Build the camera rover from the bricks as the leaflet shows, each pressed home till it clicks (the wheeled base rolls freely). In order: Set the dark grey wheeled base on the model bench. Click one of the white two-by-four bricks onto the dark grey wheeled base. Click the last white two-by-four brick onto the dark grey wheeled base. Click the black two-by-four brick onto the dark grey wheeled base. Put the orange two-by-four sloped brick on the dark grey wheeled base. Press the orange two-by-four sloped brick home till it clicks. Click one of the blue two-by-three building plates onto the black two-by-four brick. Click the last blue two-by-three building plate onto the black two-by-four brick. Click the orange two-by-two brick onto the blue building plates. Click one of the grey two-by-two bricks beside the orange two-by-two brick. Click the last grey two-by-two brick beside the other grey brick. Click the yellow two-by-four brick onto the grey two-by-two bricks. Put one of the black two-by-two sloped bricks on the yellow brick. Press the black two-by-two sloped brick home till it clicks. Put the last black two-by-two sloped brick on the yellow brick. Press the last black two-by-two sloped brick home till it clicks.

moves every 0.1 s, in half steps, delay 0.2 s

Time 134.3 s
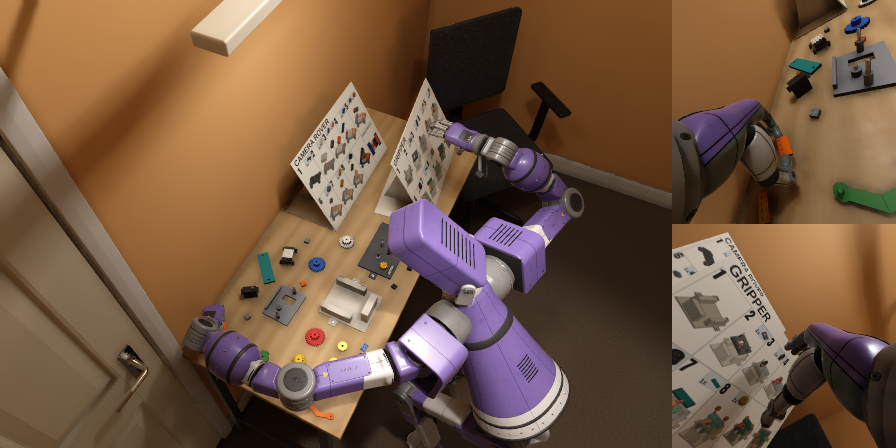C554 R587813555481577561422451538096t515488623i521606624m504606625r487607622e674833505 L414867424500600500506500400016t517475606i517432608m506456563r490457556e475819362

L544452561508464518500e519478449
L553460570513458517500e517486461
L558470576517456514500e510492480
L561474580520454510500e502488498
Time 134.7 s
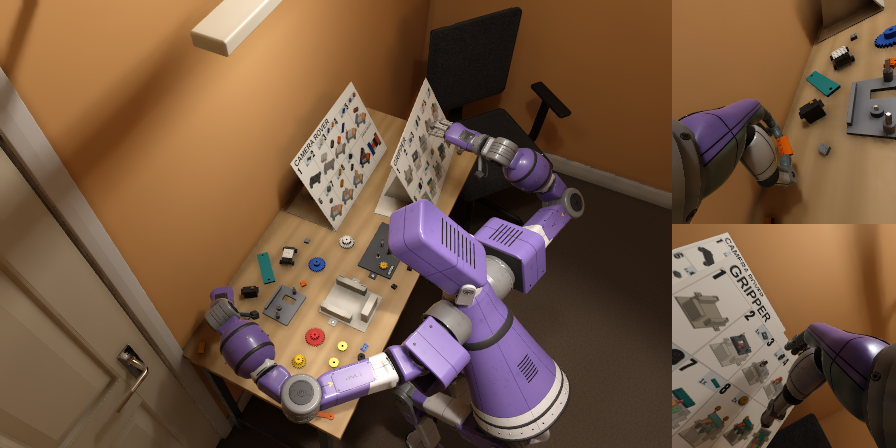C554 R587813555481577561422451538096t515488623i521606624m504606625r487607622e674833505 L421857435489599503527506404016t517475606i517432608m506456563r490457556e478814354

L558482582520454504500
L558486584518454500500
L557492586516452493500
L554496583513452488500
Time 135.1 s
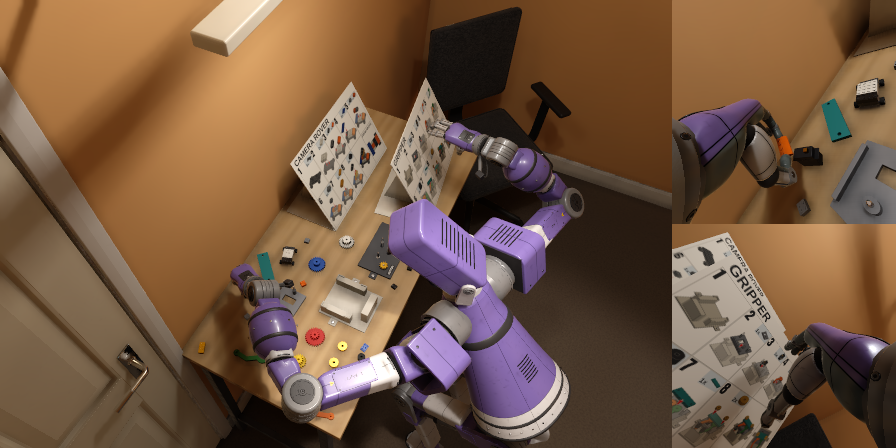C554 R587813555481577561422451538096t515488623i521606624m504606625r487607622e674833505 L434852452481597511557520420016t517475606i517432608m506456563r490457556e478812353

L554502585507452485500e480478604
L554508585502452482500e487474620
L552514583496452479500e496478632
L549522578492456478500e507488630
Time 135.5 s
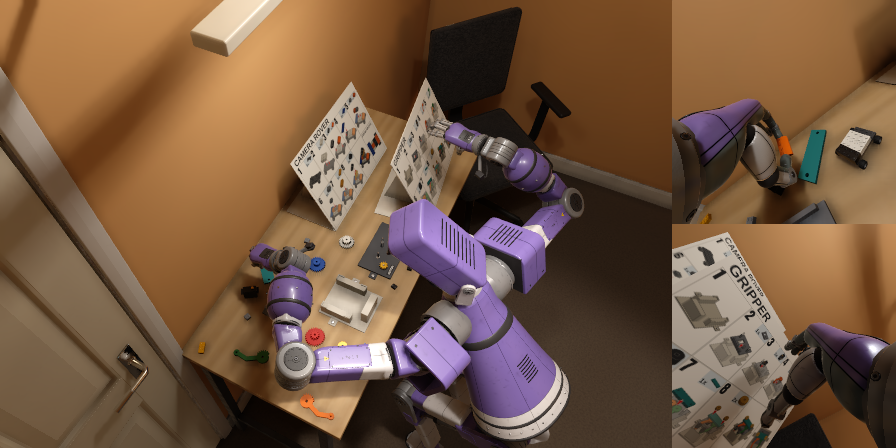C554 R587813555481577561422451538096t515488623i521606624m504606625r487607622e674833505 L446852470485598512583519447016t517475606i517433608m506456563r490457556e474808371

L544532571490462481500e516496626
L538540561487466485500e523504613
L526544542491476492500
L515540524497486497500
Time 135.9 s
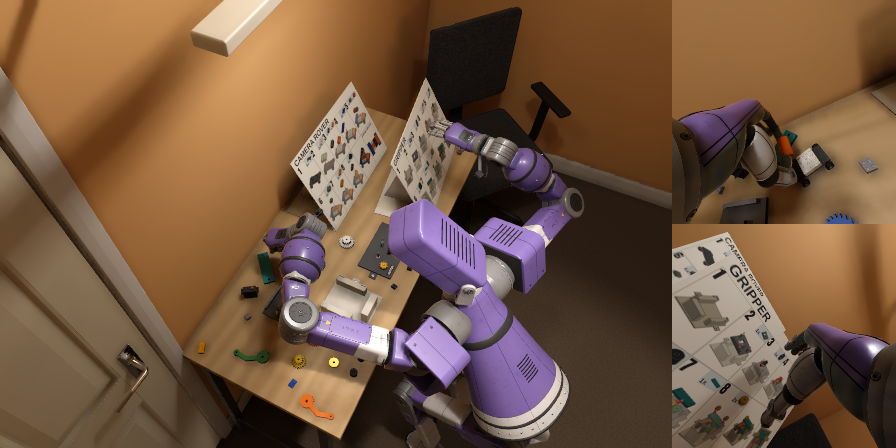C554 R587813555481577561422451538096t515488623i521606624m504606625r487607622e674833505 L457857486498600503597503475016t517475606i517433608m506456563r490457556e475805399

L506528509
L502514502
L500506500
hold
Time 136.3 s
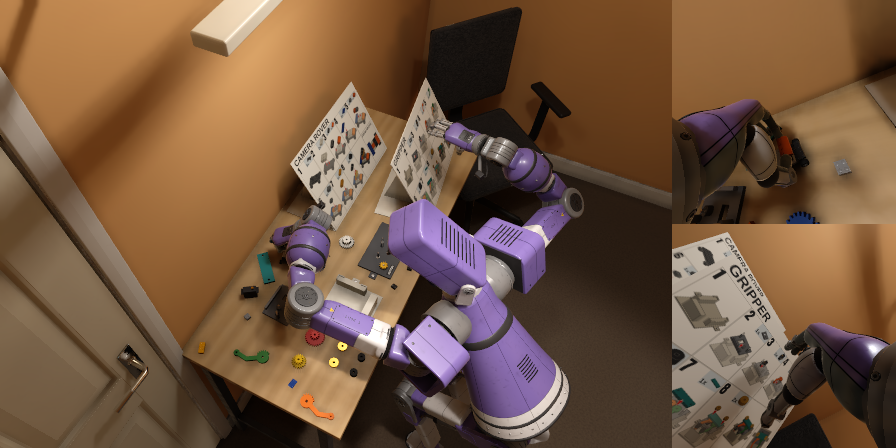C554 R587813555481577561422451538096t515488623i521606624m504606625r487607622e673833505 L460865490500600500599500484016t517475606i517432608m506456563r490457556e478809411

hold
L500500500
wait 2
L500506508
L503514517
L501516513
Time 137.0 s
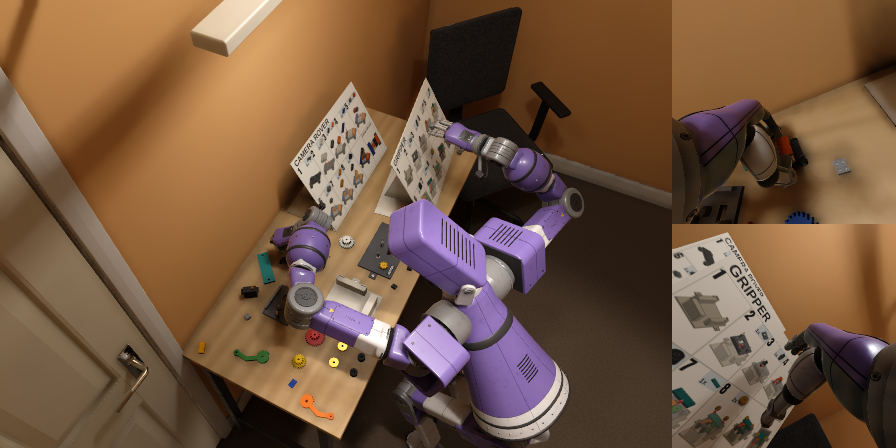C554 R587813555481577561422451538096t515488623i521606624m504606625r487607622e674833505 L460865490500600500599500484016t517475606i517432608m506456563r490457556e478809411

L501516504
L500514500
L500510500
hold
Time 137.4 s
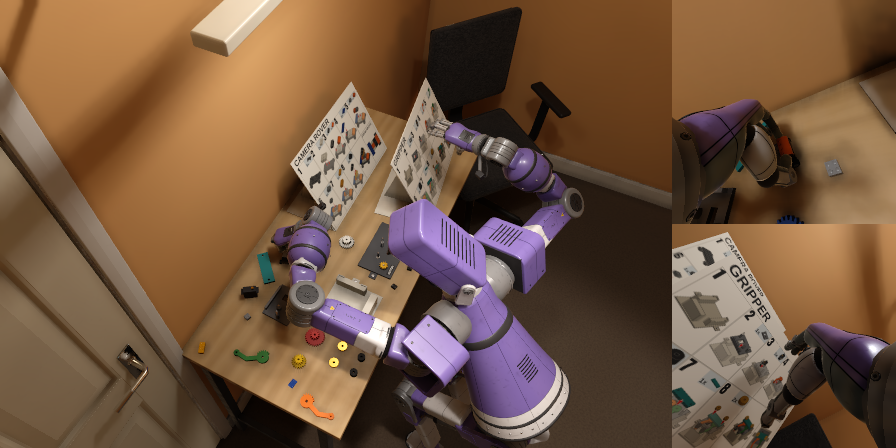C554 R587813555481577561422451538096t515488623i521606624m504606625r487607622e673833505 L461869492500600500599500484016t517475606i517432608m506456563r490457556e479811413

L500502500
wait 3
L500500498
L501500496
L501500496t500494498i502509496m500499500r500499499
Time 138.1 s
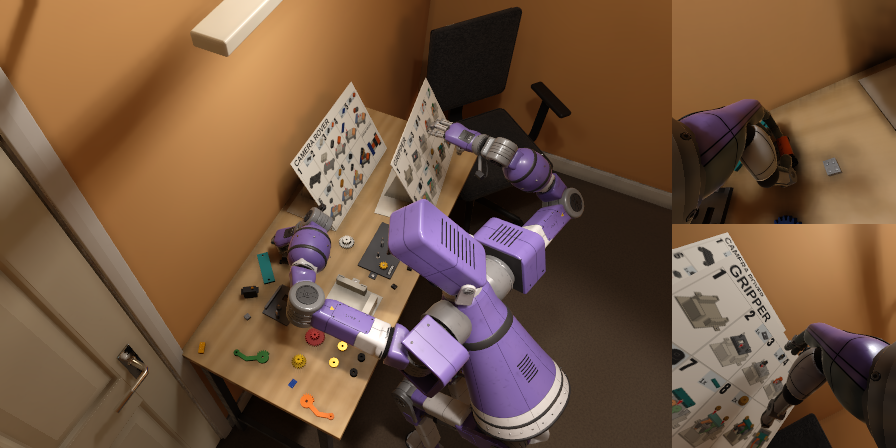C554 R587813555481577561422451538096t515488623i521606624m504606625r487607622e674833505 L461870492500600500599500484016t517475606i517432608m506456563r490457556e479812413

L500502498
hold
L500504500
L498504500
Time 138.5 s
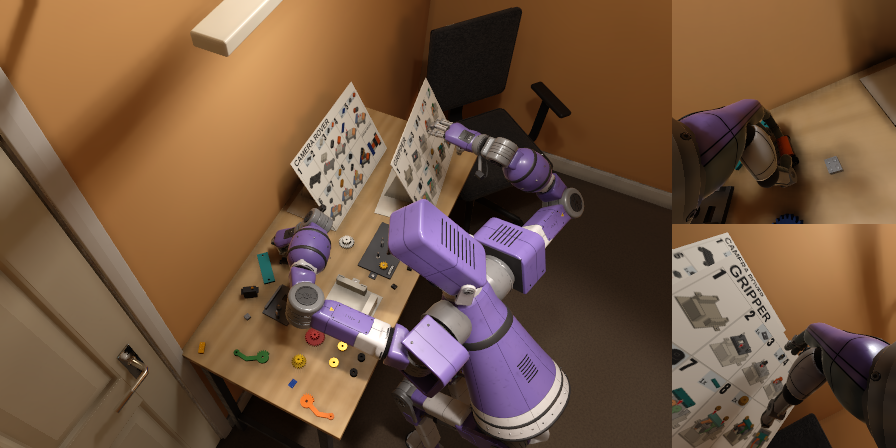C554 R587813555481577561422451538096t515488623i521606624m504606625r487607622e674833505 L461870492500600500599500484016t517475607i518432608m506455563r490457556e479812412

hold
hold
hold
hold
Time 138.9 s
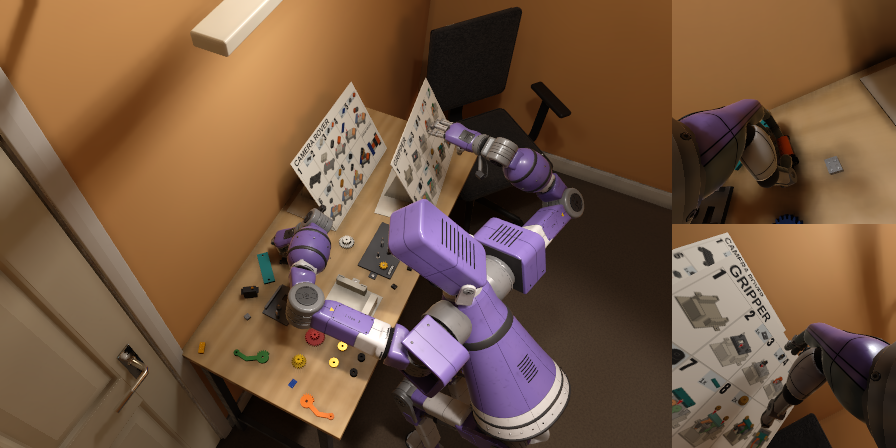C554 R587813555481577561422451538096t515488623i521606624m504606625r487607622e674833505 L461870492500600500599500484016t517475607i518433607m506455563r490457555e479812412

hold
hold
hold
hold
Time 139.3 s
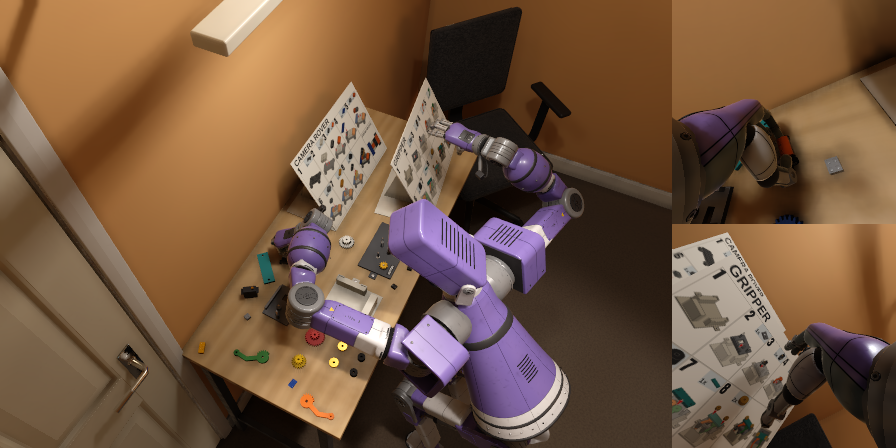C554 R587813555481577561422451538096t515488623i521606624m504606625r487607622e674833505 L461870492500600500599500484016t517475607i518433607m506455563r490457555e479812412

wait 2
Lt500495499i500506498
Lt500499500i500502500
Lt500501500i500499500
Lt500502500
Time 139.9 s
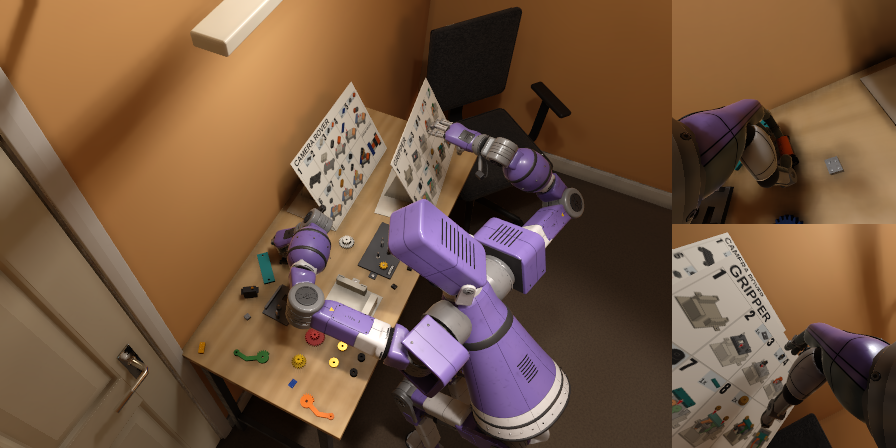C554 R587813555481577561422451538096t515488623i521606624m504606625r487607622e674833505 L460870492500600500599500484016t517475607i518433607m506455563r490457555e479812412

Lt499502500i500498500
Lt499503500i500498500
Lt500504500i500496500
Lt500503500m500501502r500501502
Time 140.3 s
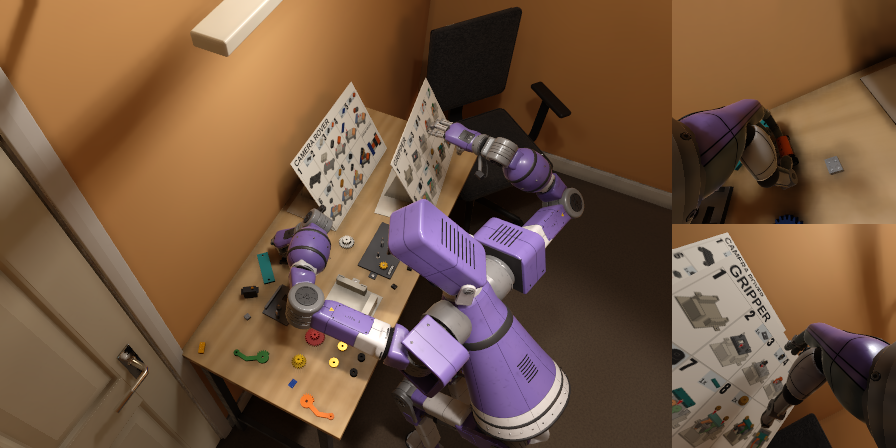C554 R587813555481577561422451538096t515488623i521606624m504606625r487607622e674833505 L460870492500600500599500484019t517477607i517431607m506455563r490457555e479812412

Lt500501500i499498500m500501505r500501505
Li499499500m500500506r500501505
Lm500500506r500501505
Lm500500505r500501505
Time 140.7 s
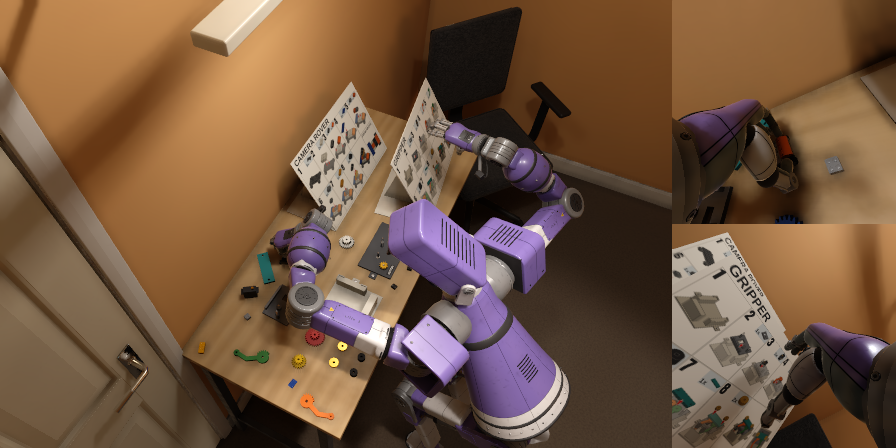C554 R587813555481577561422451538096t515488623i521606624m504606625r487607622e674833505 L460870492500600500599500484024t516480607i517427607m506456565r490457558e479812412

Lm500501505r500501504
Lr500501503
L500498502
L500496500
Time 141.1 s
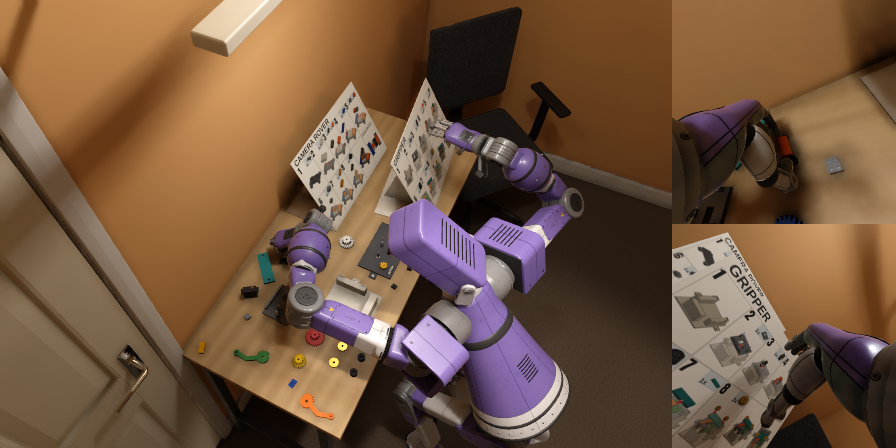C554 R587813555481577561422451538096t515488623i521606624m504606625r487607622e674833505 L460870492500600500599500484024t516480607i517427607m506456572r490459564e479812412

L500490500
L500478500
L500470500e502480498
L499474494
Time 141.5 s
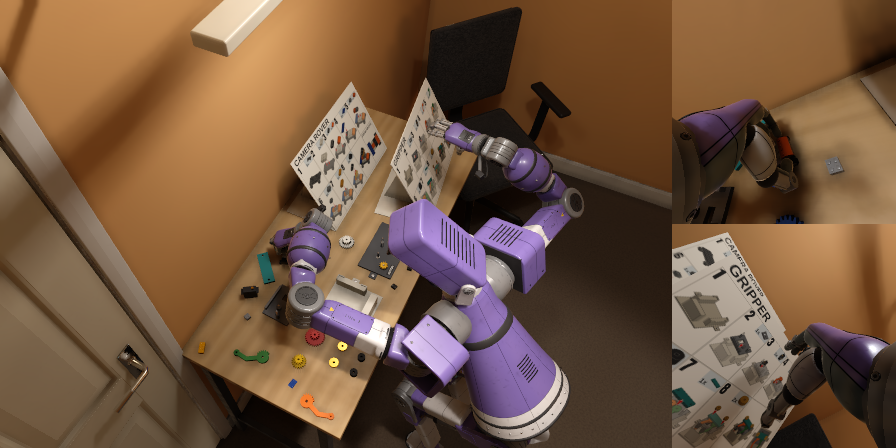C554 R587813555481577561422451538096t515488623i521606624m504606625r487607622e674833505 L460869492500600500599500484024t516480607i517427607m506457574r490460566e479812412

L498480491
L499490494
hold
L500500500
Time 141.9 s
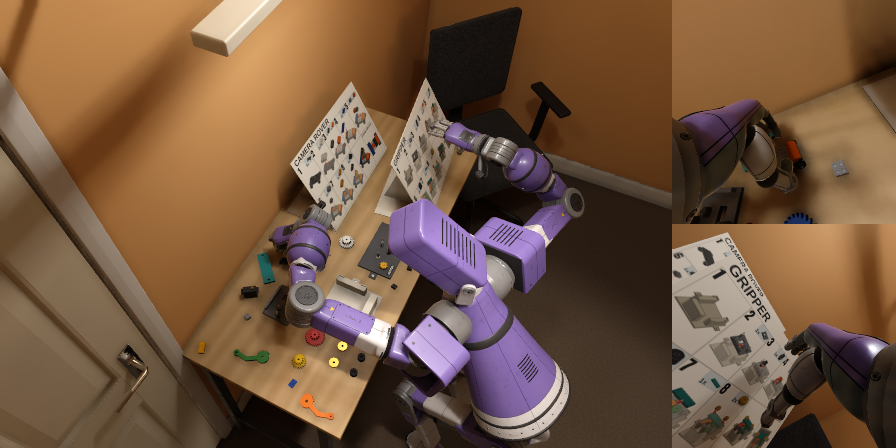C554 R587813555481577561422451538096t515488623i521606624m504606625r487607622e674833505 L460864491500600500599500483024t516480607i517427607m506456574r490460566e479808411

hold
hold
Li504507504m500505502
Lm500500507
Li503508503m499496511
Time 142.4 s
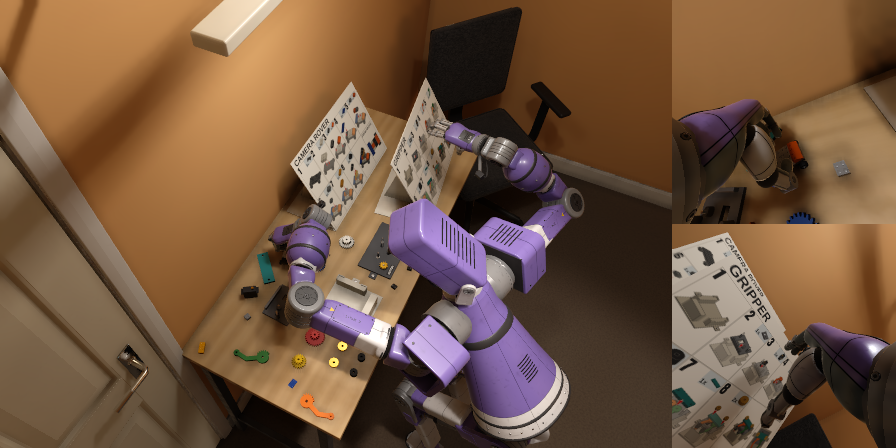C554 R587813555481577561422451538096t515488623i521606624m504606625r487607622e674833505 L460863491500600500599500484023t516480607i517427608m506457574r490460566e479808411

Li501508502m499495511
Li500508502m499494511
Li500508502m500493510
Li500503503m500492510
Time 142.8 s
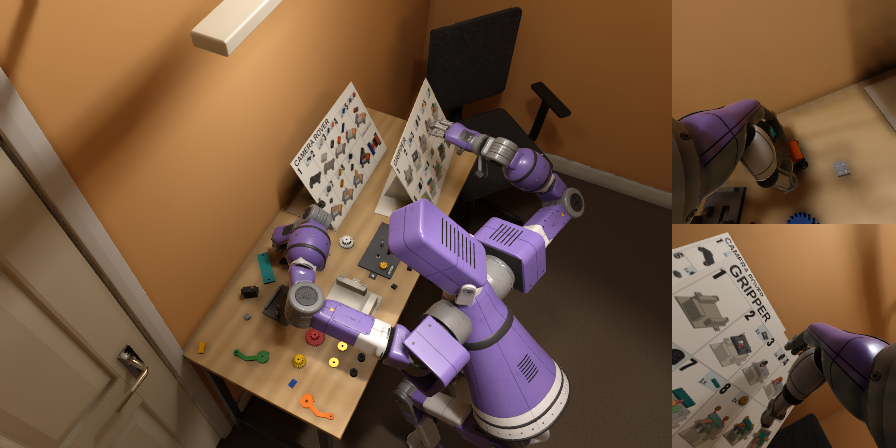C554 R587813555481577561422451538096t515488623i521606624m504606625r487607622e674833505 L460863491500600500599500484019t516480607i521438613m505455587r490460566e479808411

Li500500503m500492509
Li500497504m500494508
Li500496504m500497506
Li500496504m500498506
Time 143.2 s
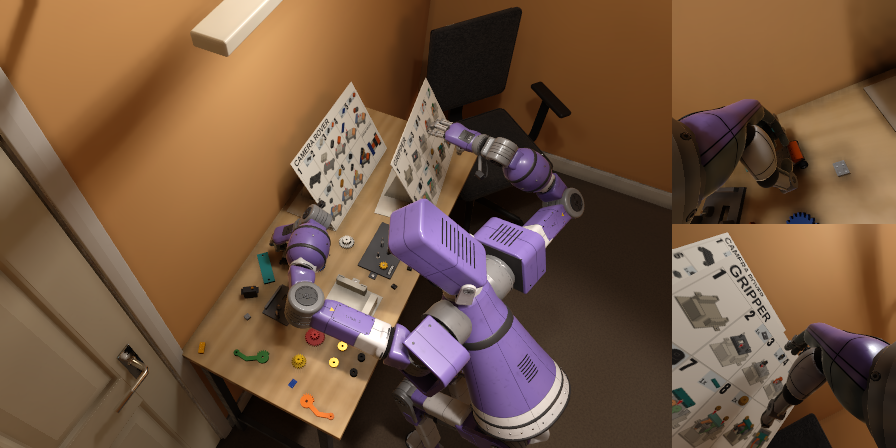C554 R587813555481577561422451538096t515488623i521606624m504606625r487607622e674833505 L460863491500600500599500484022t516480607i521442617m505445600r490460566e479808411

Li500495503m500498505
Li500495503m500498505
L504498499500500502500i500495503m500498505
L508496500495498503500i500495503m499498505
